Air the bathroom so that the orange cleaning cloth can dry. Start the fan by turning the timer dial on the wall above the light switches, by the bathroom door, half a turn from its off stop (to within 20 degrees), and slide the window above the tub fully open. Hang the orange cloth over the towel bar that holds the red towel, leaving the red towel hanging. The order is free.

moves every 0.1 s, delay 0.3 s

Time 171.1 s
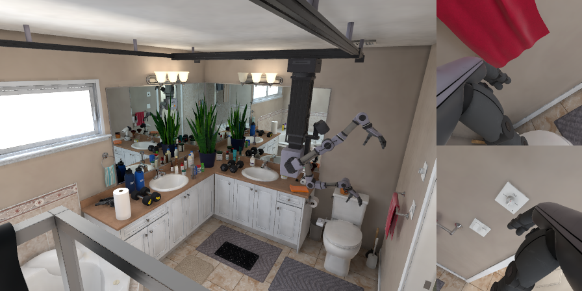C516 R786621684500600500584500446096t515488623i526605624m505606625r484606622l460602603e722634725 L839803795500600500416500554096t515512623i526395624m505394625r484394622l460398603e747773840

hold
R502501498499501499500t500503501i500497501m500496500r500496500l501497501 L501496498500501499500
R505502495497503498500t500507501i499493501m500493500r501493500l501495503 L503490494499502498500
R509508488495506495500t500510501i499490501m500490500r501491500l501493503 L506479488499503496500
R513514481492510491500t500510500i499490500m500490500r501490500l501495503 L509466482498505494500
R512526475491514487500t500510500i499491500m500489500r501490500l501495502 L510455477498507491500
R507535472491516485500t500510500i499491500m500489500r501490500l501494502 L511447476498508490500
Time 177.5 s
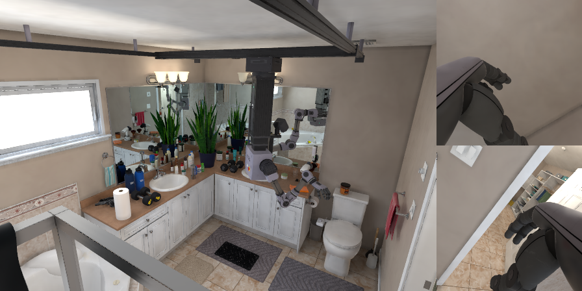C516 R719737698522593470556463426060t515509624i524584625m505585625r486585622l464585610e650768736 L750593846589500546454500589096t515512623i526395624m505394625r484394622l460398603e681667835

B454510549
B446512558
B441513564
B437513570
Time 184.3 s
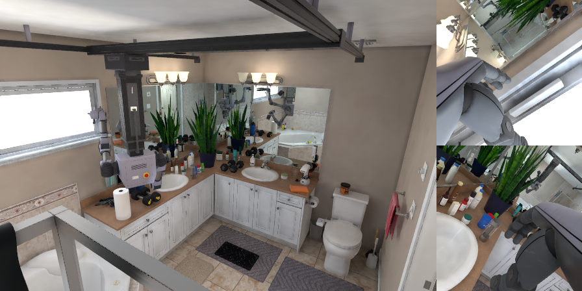C516 R354737886516593533541463583060t515509624i524584625m505585625r486585622l464585610e351768807 L196600857419500559441500419096t515512623i526395624m505394625r484394622l460398603e244670790

L484502510
L486500509
L487500508
L489499507
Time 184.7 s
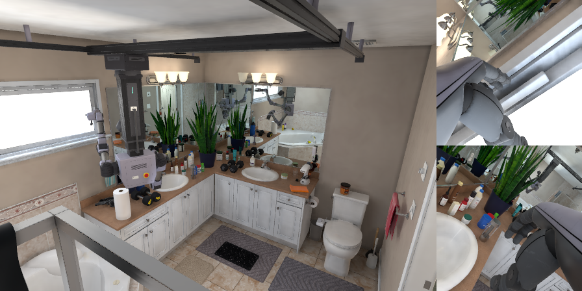C516 R354737886516593533541463583060t515509624i524584625m505585625r486585622l464585610e350768807 L186605864419500559441500419096t515512623i526395624m505394625r484394622l460398603e240669788

L490501506
L493500503
L496500500i500504501
L494500493500499500500
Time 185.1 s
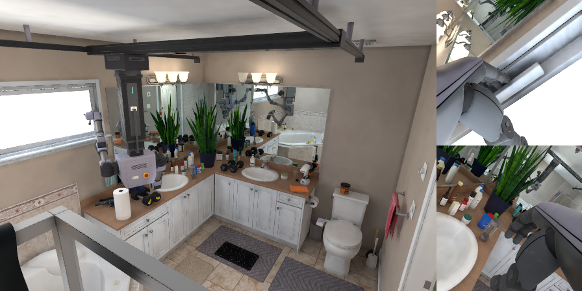C516 R354737886516593533541463583060t515509624i524584625m505585625r486585622l464585610e351768807 L181605868420500559441500420096t515512623i526393624m505393625r484393622l460398603e239665786

L489500484500498500500i499506502
L483500472500496500500
L476500461500495501500i499511505r500505501
L470500452500495501500i498514506m500507501r501507502
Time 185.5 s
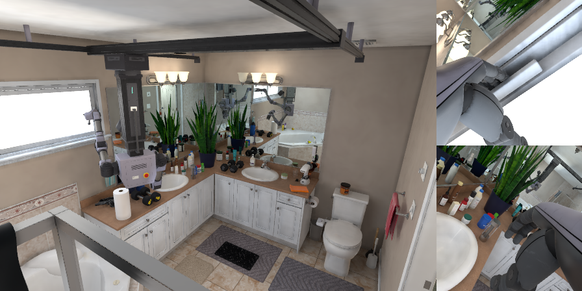C516 R354737886517593533541463583060t515509624i524584625m505585625r486585622l464585610e351768807 L179605868420500560440500420096t515512623i526390622m505393625r484392621l460398603e238664786

L467500447500495500500i498517507m500508502r501509503
L465500444500494500500i498519507m500509502r501509503
L465499444500494501500i498520507m500510502r501510503
L464499443499494501500i498520506r501509502
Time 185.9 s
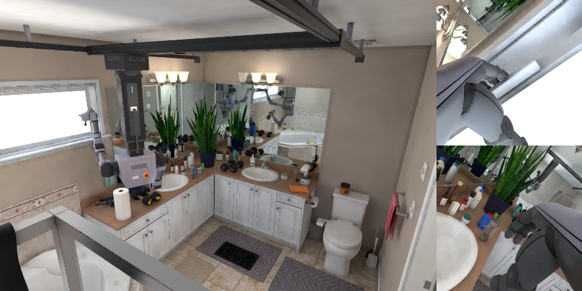C516 R354737886516593533541463583060t515509624i524584625m505585625r486585622l464585610e351768807 L173605856417500556444500417096t515512623i527385620m505388624r483388620l460398603e232669784

L464500443499493500500i498520506m500508501
L465500444500493500500i498520506m500508500r501508502
L465500444500493500500
L465500444500493500500i498519505
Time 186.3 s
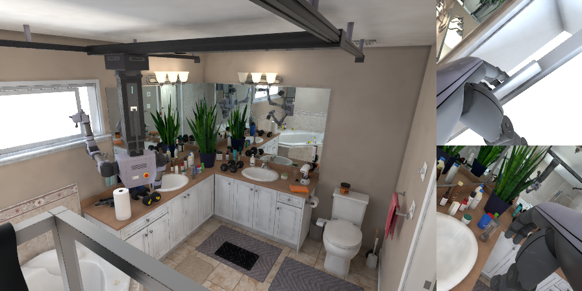C516 R354737886516593533541463583060t515509624i524584625m505585625r486585622l464585610e351768807 L160605835414500551449500414096t515512623i526390623m505392625r484393621l460398603e222673776

L465499444500492500500i498518505
L464499443500492501500r500504501
L464499443500492501500m500504501r500503501
L464500443500492500500
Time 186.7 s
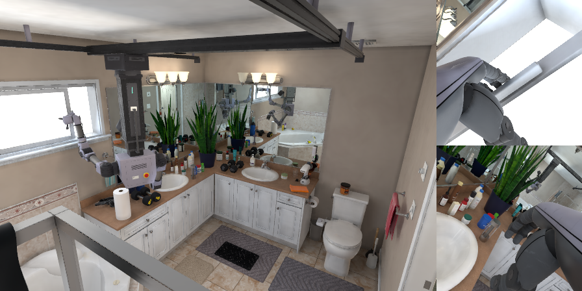C516 R354737886516593533541463583060t515509624i524584625m505585625r486585622l464585610e351768807 L148605814411501545455500411096t515512623i526394624m505395625r484396622l460398603e212674766

L465500443500492500500m500503501r500502500
L465499443500492500500
L465499443500492501500r500502500
L465500443500492501500
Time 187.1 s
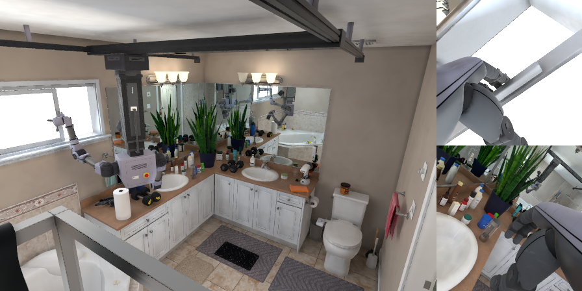C516 R354737886516593533541463583060t515509624i524584625m505585625r486585622l464585610e351768807 L136605793408500538462500408096t515512623i526395625m505395625r484396623l460398603e204674753

L465500443500492500500
L465499443500492500500m500503501r500502501
L466500444500492500500
L468500447500492500500r500501501
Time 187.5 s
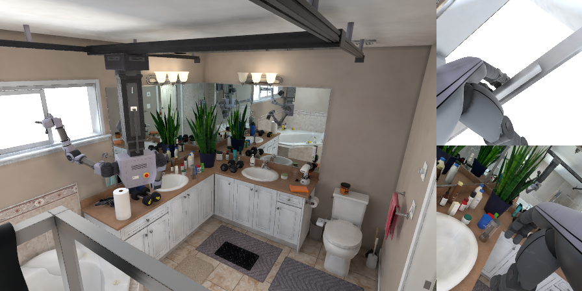C516 R354737886516593533541463583060t515509624i524584625m505585625r486585622l464585610e351768807 L124605772405500532468500405096t515512623i526395624m505394625r484395622l460398603e199671740

L472500454500492500500
L477500462i498516504r500502500
L482500471499495501500m500504500
L486499477500495501500r500501500
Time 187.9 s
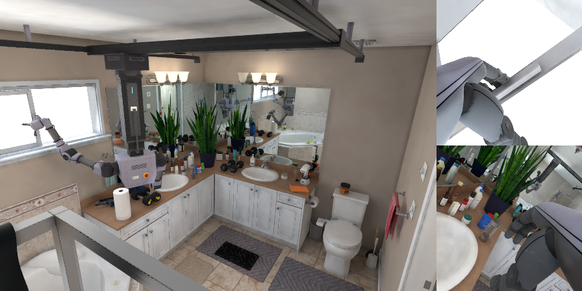C516 R354737886516593533541463583060t515509624i524584625m505585625r486585622l464585610e351768807 L112605752403501525475500403096t515512623i526395624m505393625r484394622l460398603e199664730

L490500483500495500500
L493500488
Li498516504r500501500
hold
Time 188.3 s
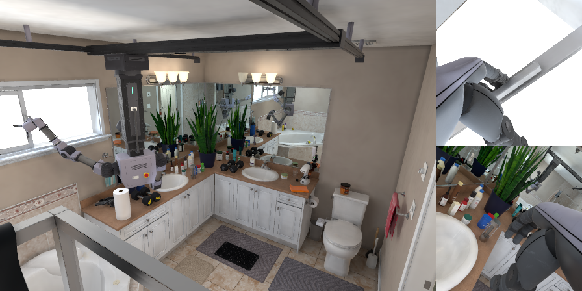C516 R354737886516593533541463583060t515509624i524584625m505585625r486585622l464585610e351768807 L105605740402500521479500402096t515512623i526396625m505394625r484395622l460398603e200657724

hold
L500500497
L507500502i498518505m500507502
L518500504500499501500
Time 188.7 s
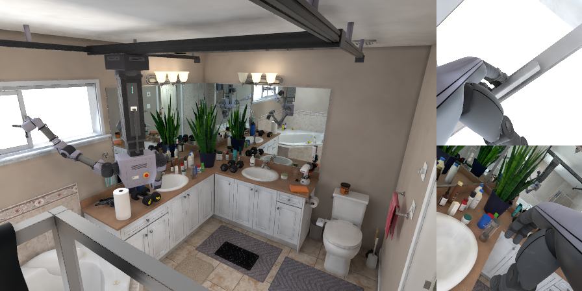C516 R354737886517593533541463583060t515509624i524584625m505585625r486585622l464585610e351768807 L105605739402500521479500402096t515512623i526393624m505392624r484393621l460398603e201656723

L528501504500501500500
L536503501500503500500i499507502m500498500r500499500
L543503500499505499500i501493498m500496499
L552502507495503496500i501486497m500496499
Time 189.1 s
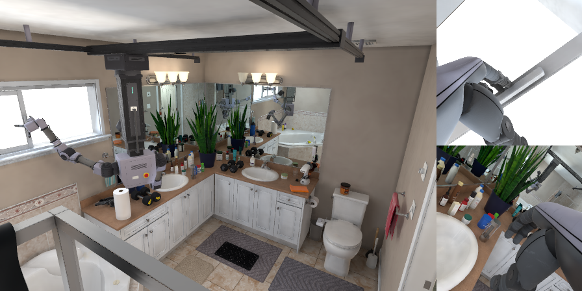C516 R353737886516593533541463583060t515509624i524584625m505585625r486585622l464585610e350768807 L110605740402500520480500402095t515512623i525406628m505398626r484395622l460398603e199662725

L560499517492500493500i502485496
L561493524496497495500
L562488526501495499500
L560489531505494504500
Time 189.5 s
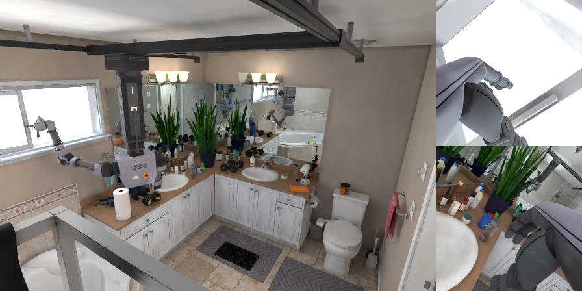C516 R353737886516593533541463583060t515509624i524584625m505585625r486585622l464585610e350768807 L129606743403504523477497403096t515512623i525402627m505395625r484394622l460398603e195673724

L557493535508495508500
L553506540507497509500
L547521542504498509500
L538536542499499508500
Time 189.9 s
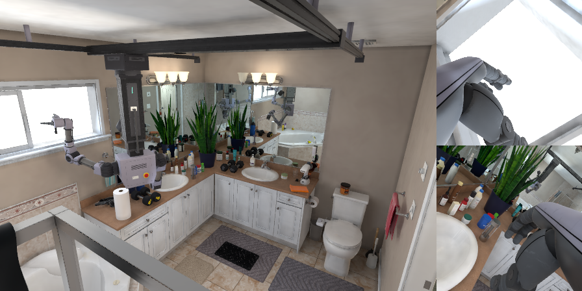C516 R353737886517593533541463583060t515509624i524584625m505585625r486585622l464585610e350768807 L154602754401502516484499401096t515512623i526397625m505394625r484394622l460398603e199673740

L531547538496501506500
L523555532492501502500
L516559526489501499500
L512556521489501499500
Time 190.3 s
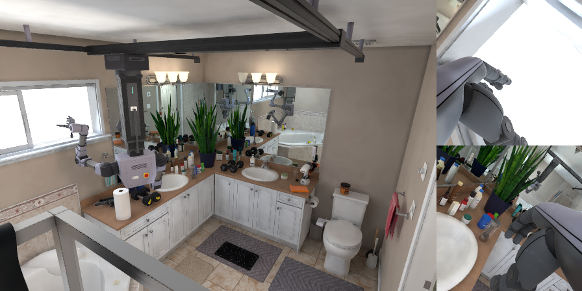C516 R354737886517593533541463583060t515509624i524584625m505585625r486585622l464585610e350768807 L172611771402488514486501401096t515512623i526397625m505394625r484394622l460398603e205686759

L510548517490501501500
L508533513494501502500
L506520510498502503500
L503508506
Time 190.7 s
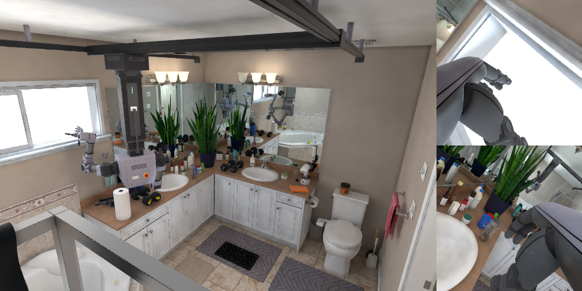C516 R354737886517593533541463583060t515509624i524584625m505585625r486585622l464585610e350768807 L178634782402489516485487402096t515512623i526397625m505394625r484394622l460398603e212707766

L501503502
L500500500500500500500
hold
B500499500
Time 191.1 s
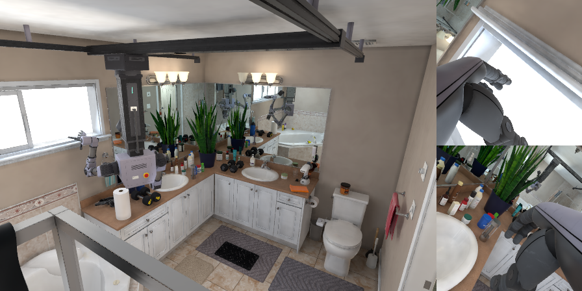C516 R354737886517593533541463583060t515509624i524584625m505585625r486585622l464585610e350768807 L181642785403487519484483403096t515512623i526397625m505394625r484394622l460398603e217718768

B501496498
B502490494
B504483490
B506475487
B507468483
